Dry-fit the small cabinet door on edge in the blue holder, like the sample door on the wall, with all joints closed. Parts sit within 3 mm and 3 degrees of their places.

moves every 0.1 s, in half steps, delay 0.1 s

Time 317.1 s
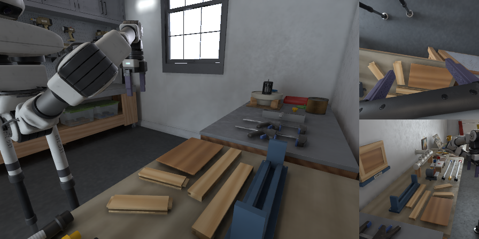C517 R456528431500600500522500598110e451502347

hold
B501502496
B505509484
B511517469
B516525454
B521531443
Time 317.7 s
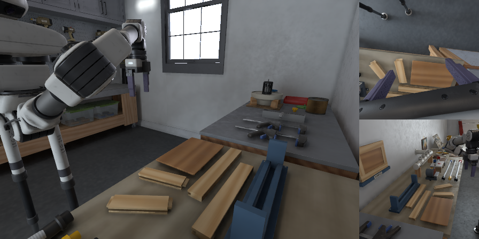C517 R461528427500600500528500596110e451502344

B523536434
B525537431
B524537432
B522534437
B519529446
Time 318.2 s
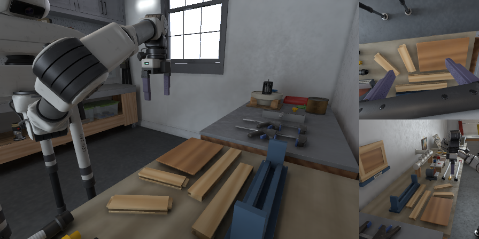C517 R482528407500600500550500587110e452502329

B515522458
B509514473
B504506488
hold
hold
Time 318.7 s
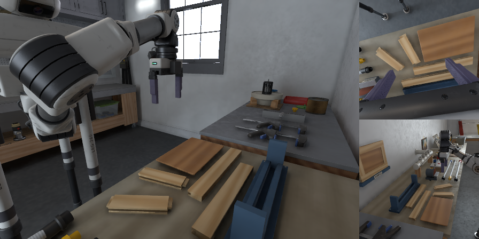C517 R489528396500600500559500581110e451502321

hold
hold
R515508499500508500471
R531520497502518499460
R552536497504532499460
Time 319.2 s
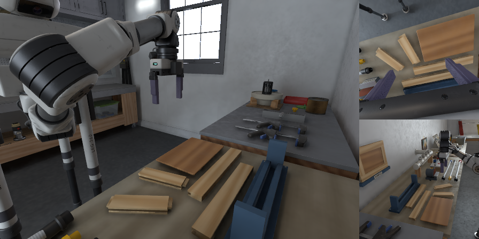C517 R491529396500600500562500579110e451502321

R571546497506544498460
R583552494506554498467
R590554494506558498500
R590554496507558497500
R590552496507558497500
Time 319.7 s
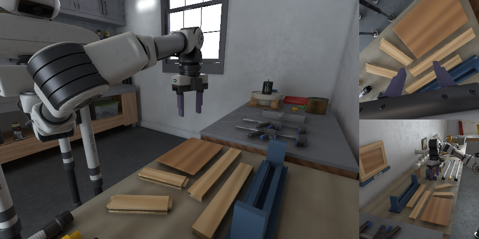C517 R511542395502600504589496545059e455504323

R586550495507560497500e533530513
R582550497507560497500e539544513
R581556493508560499500e535544513
R582560491509558501500
R583564488509558501500
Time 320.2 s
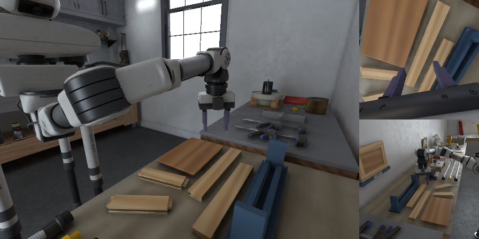C517 R532555394506599509600495492059e463512327

R584566490511558500500
R583570488511556500500
R577568488509550501500
R560554490506538500500
R538536494504524500500
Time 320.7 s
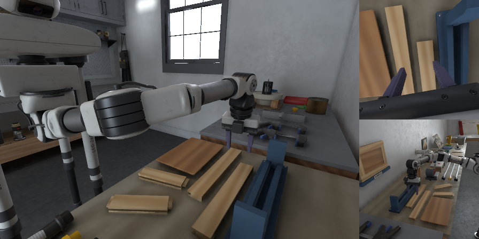C517 R553573391509599513585499447059e472522332

R519518495502512499500
hold
hold
hold
R489500489498500501500
R478502474497500503500
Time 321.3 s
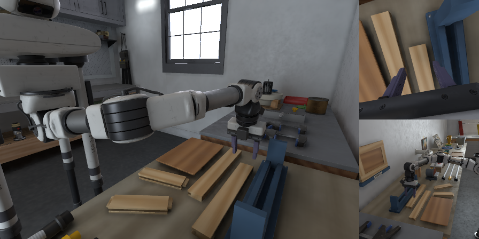C517 R557576390511598514580500441059e474525334

R461506453495500504500
R448512436493500505500
R444518425490500508500
R446524424488500509500
R453534432488500509500
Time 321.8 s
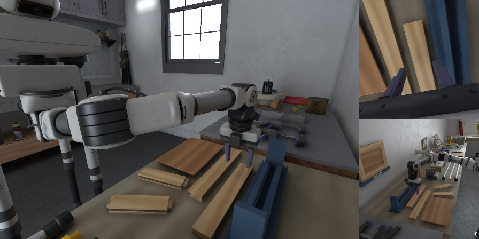C517 R546578377507599509580499440059e465523324

R462540444490500508500
R473544461492500507500
R482546475494500507500
R491542486
R497536493
